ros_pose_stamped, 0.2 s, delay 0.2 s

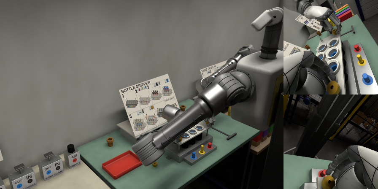R 398 -135 148, 1 1 -100, -84 55 -1, 33, tips 15 26 134, 26 75 135, 7 75 135, -11 44 71. L 401 126 151, -1 0 -100, -38 92 0, 32, tips 15 -27 134, 26 -75 136, 7 -75 136, -11 -43 71. Base. Camera -433 1122 1016, 69 -59 -42, -66 -75 -1
right_pose: {position: {x: 0.3983, y: -0.1348, z: 0.1482}, orientation: {x: -0.477, y: 0.879, z: 0.000, w: 0.007}}
right_gripper: {position: 0.0326}
right_thumb: {thumb_x: 0.0146, thumb_y: 0.0261, thumb_z: 0.1339}
right_index: {index_x: 0.0258, index_y: 0.0749, index_z: 0.1353}
right_middle: {middle_x: 0.0067, middle_y: 0.0750, middle_z: 0.1349}
right_ring: {ring_x: -0.0107, ring_y: 0.0437, ring_z: 0.0708}
left_pose: {position: {x: 0.4005, y: 0.1259, z: 0.1507}, orientation: {x: 0.195, y: -0.981, z: -0.001, w: 0.006}}
left_gripper: {position: 0.0323}
left_thumb: {thumb_x: 0.0146, thumb_y: -0.0266, thumb_z: 0.1339}
left_index: {index_x: 0.0258, index_y: -0.0752, index_z: 0.1356}
left_middle: {middle_x: 0.0073, middle_y: -0.0749, middle_z: 0.1357}
left_ring: {ring_x: -0.0110, ring_y: -0.0434, ring_z: 0.0711}
base: {forward: 0.0000, left: 0.0000, turn_left: 0.000}

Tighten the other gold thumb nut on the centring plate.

right_pose: {position: {x: 0.3977, y: -0.1325, z: 0.1492}, orientation: {x: -0.807, y: 0.590, z: 0.001, w: 0.000}}
right_gripper: {position: 0.0321}
right_thumb: {thumb_x: 0.0150, thumb_y: 0.0257, thumb_z: 0.1337}
right_index: {index_x: 0.0255, index_y: 0.0747, index_z: 0.1353}
right_middle: {middle_x: 0.0062, middle_y: 0.0750, middle_z: 0.1349}
right_ring: {ring_x: -0.0108, ring_y: 0.0436, ring_z: 0.0703}
left_pose: {position: {x: 0.3996, y: 0.1256, z: 0.1501}, orientation: {x: 0.568, y: -0.823, z: 0.000, w: 0.000}}
left_gripper: {position: 0.0322}
left_thumb: {thumb_x: 0.0146, thumb_y: -0.0262, thumb_z: 0.1339}
left_index: {index_x: 0.0258, index_y: -0.0754, index_z: 0.1356}
left_ring: {ring_x: -0.0110, ring_y: -0.0436, ring_z: 0.0710}
base: {forward: -0.0002, left: 0.0001, turn_left: 0.000}
